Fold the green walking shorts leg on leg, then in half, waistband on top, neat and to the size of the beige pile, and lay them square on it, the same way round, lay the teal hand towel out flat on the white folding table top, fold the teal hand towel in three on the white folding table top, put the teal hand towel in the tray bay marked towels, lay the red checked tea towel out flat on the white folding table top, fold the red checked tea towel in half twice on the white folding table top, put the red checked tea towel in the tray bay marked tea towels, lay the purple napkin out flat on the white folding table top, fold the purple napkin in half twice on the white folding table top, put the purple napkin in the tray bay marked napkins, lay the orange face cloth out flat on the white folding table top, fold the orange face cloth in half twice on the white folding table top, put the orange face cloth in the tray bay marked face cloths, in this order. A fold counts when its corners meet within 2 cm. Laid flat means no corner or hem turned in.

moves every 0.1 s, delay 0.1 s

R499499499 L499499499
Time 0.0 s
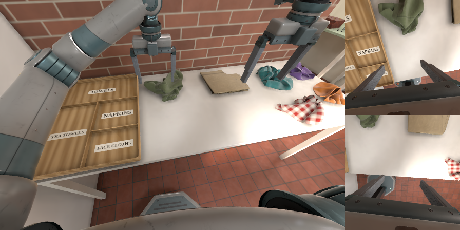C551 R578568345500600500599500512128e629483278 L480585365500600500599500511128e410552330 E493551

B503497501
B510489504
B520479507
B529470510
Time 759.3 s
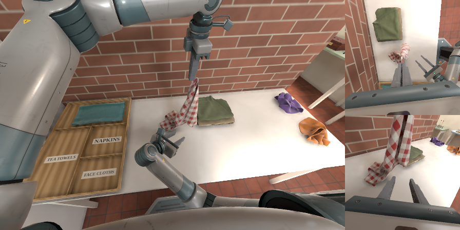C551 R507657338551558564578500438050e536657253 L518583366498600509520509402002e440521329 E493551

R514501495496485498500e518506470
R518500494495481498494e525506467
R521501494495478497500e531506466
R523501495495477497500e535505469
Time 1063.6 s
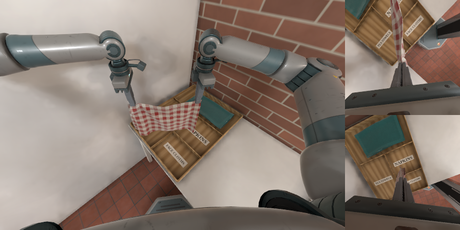C551 R528612359500600499518500402002e610560331 L450611354500600500506500400002e378537314 E493551

L500499498 B487504435
B485505429
B484505425
B484505421
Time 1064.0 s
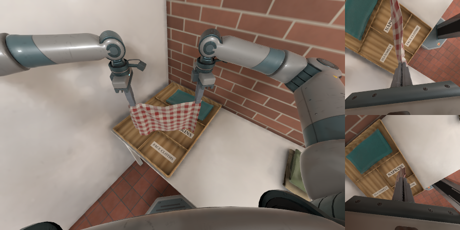C551 R528612359500600499518499402002e608559334 L450611354500600500506500400002e376537312 E493551

B484505419
B483506417
B483506417
B483506418
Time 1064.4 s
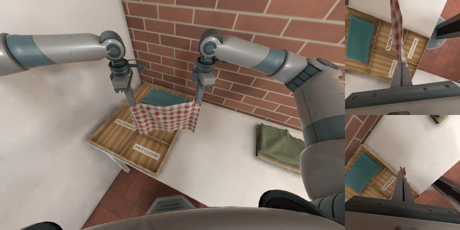C551 R528612359499600499518499402002e611560329 L450611354500600500506500400002e378537315 E493551

B483505420
B484505423
B485505427
B486505432
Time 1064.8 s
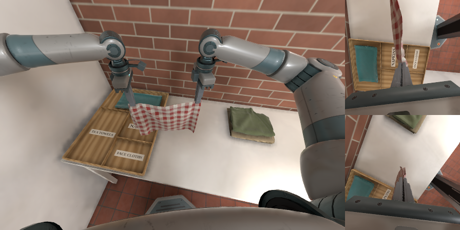C551 R528612360499600500518500402002e611560330 L449611354500600500506500400002e378537315 E493551

B487504438
B489503445
B490503452
B492503460
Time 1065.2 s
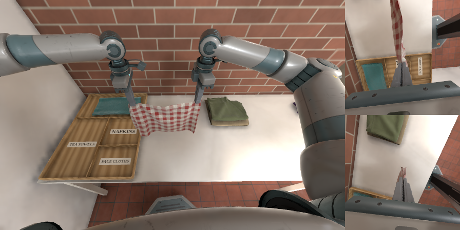C551 R528612360499600500518500402002e610560332 L449611355500600500506500400002e377537314 E493551

B494502469
B496501478
B497500487
hold
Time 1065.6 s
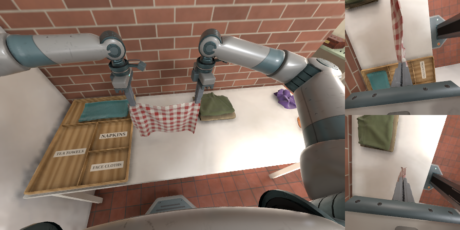C551 R528612360499600500518500402002e608560334 L449611355500600500506500400002e375537313 E493551

hold
hold
hold
hold
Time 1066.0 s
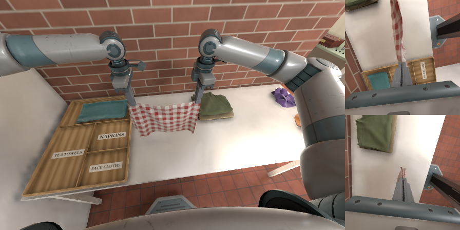C551 R528612360500600499518500402002e608560334 L450611354500600500506500400002e376537312 E493551

hold
hold
hold
hold
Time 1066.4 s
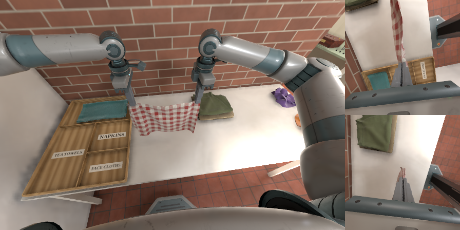C551 R528612360500600500518500402002e608560334 L450611354500600500506500400002e375537312 E493551

hold
hold
hold
hold
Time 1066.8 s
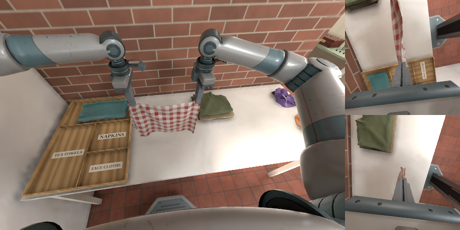C551 R528612360500600499518500402002e608560334 L450611354500600500506500400002e376537312 E493551

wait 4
R497500508501500500500 L497501504501499500500
R493502518 L494503511501498500500
R489504530502499500500 L490506520502497500500
R486506538503499500500 L487507527502496500500
